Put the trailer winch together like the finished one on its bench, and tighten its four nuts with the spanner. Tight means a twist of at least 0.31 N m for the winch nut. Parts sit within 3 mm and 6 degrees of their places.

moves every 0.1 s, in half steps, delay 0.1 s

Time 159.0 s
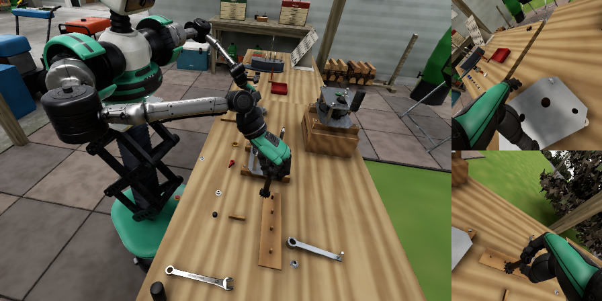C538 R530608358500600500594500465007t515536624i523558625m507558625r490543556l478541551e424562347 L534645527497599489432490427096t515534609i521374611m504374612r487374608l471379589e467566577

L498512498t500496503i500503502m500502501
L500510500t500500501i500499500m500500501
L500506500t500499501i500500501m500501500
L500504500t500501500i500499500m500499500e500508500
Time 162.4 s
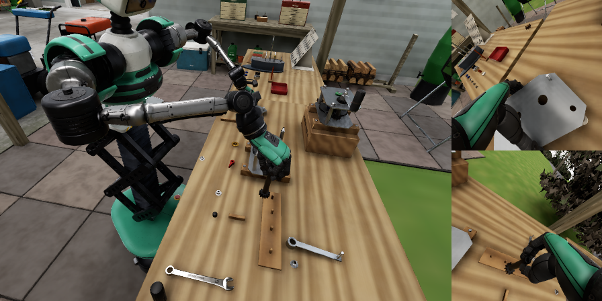C538 R530608358500600500594500465007t515536624i523558625m506558625r490543556l478541551e424562346 L534648527497599489432490427096t515523616i521381616m504380615r487380613l472387596e468567577

Lt501476507i499516506
L500502500
Lt501475508i500518507m500507503
hold
Lt501473509i499519507r500504502
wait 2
L500502500
L500500500
L500498500
L500496500
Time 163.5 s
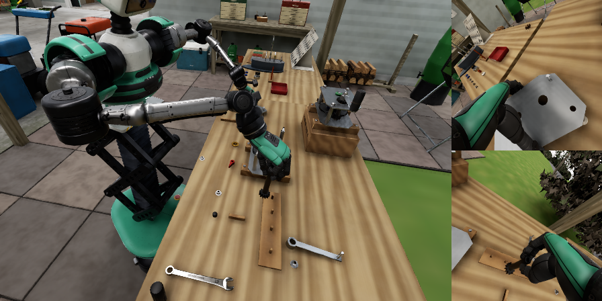C538 R530608358500600500594500465007t515536624i523558625m506558625r490543556l478541551e424562346 L534648527497599489432490427096t515523617i521381616m504380616r487381613l472388597e468567577

L500494500t500474507r500504502
L500492500
L500492500
L496498499t502475505i500515505m500507502l500502501
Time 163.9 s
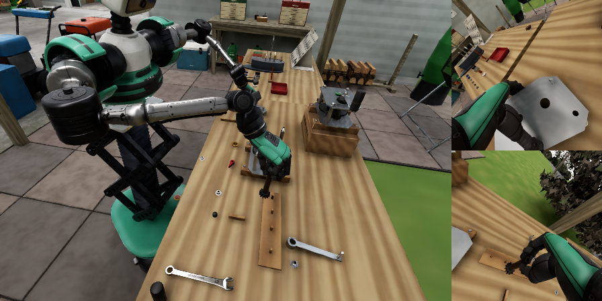C538 R530608358500600500594500465007t515536624i523558625m506558625r490543556l478541551e424562346 L534646527497599488432490427096t515510621i520388619m504385618r487384615l472388597e467567577

Rt502512496m501497498 L496502499t502480503i500512504m500504502r500501501
Lt501481503i500513504l500502501
Lt501483502i500513504m500504502r500501501l500501501
Lt500483501i500515505m500506503r500502501l500503502
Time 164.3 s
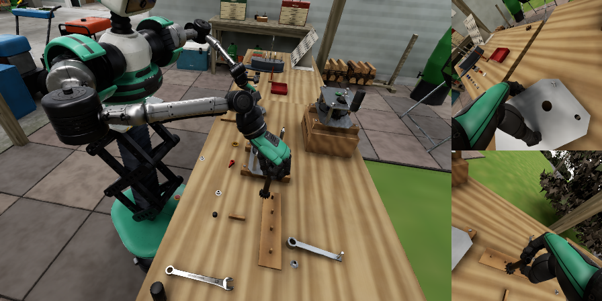C538 R530608358500600500594500465007t515536624i523558625m507558624r490543556l478541551e424562346 L534645527497599488432489427096t516500624i521390620m504388620r487385616l472390598e466567578

Li500516505l500503502
Lt500482500m500507502r500502501l500503502
Lt501484500i499516504m500506502l500503502
Lt501480501i499521506m500515504l500503503
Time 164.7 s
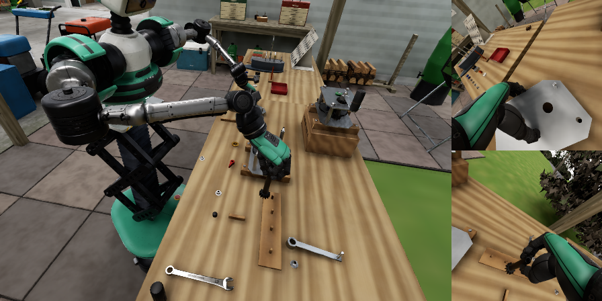C538 R530608358500600500594500465007t515536624i523558625m507559624r490543556l478541551e424562346 L534645527497599488432489427088t515495625i521393622m504391622r487388617l472394601e466567578

Lt501476502i499522506m500515504r500501501l500504503
L494510499t501488503i499516505m500510503r500502501
L492510499t501503501i500507502m500505501r500508503l501503501
L492508497t501520496i500496499m500497500r500505503l500498499
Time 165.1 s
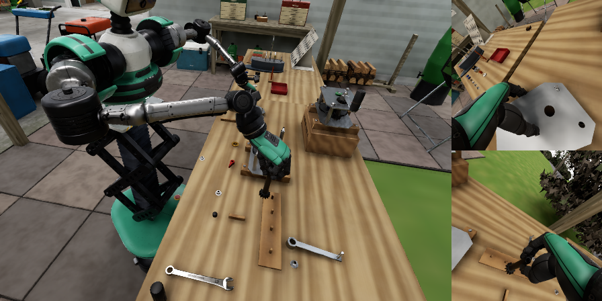C538 R530608358500600500594500465007t515536624i523558625m507559624r490543556l478541551e424562346 L535644527497599488432489427078t514491627i521399626m504398625r488389618l472398604e466567578

L494504497t501521495r500503503
L496500499t500525491i500487494m500490497r500495499l500493495
L498494500t500514495i500495498m500499500r500501501l501500500
L498492500t500505497i500495497m500496498r500496498l500496497
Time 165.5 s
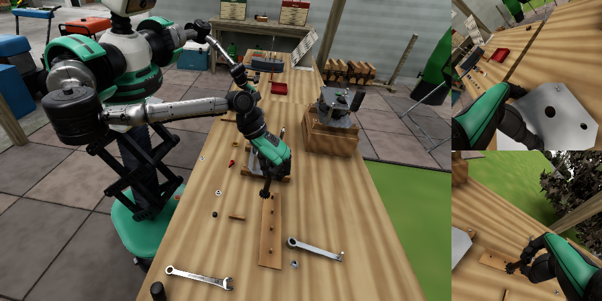C538 R530608358500600500594500465007t515536624i523558625m507559624r490543556l478541551e424562346 L534645527497599489432490427096t515516621i521394624m504392624r488391621l472395602e466567578

L500492502i500495497m500496499r500496498
L500494502t500504497i500488493m500490494r500490494l500492495
L500496500t500511494i500483489m500486491r500488492l499488491
Lt499514490i500482486m500485489r500486489l498485487
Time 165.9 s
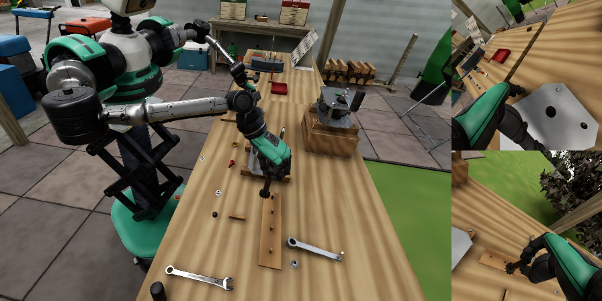C538 R530608358500600500594500465007t515536624i523558625m507559624r490543556l478541551e424562346 L534643527497599489432490427096t516521618i521389622m504385620r488384617l473392599e466567578

L500498500t499509493
Lt500504496i500494495l498493493
Lt501503497l499497497
hold
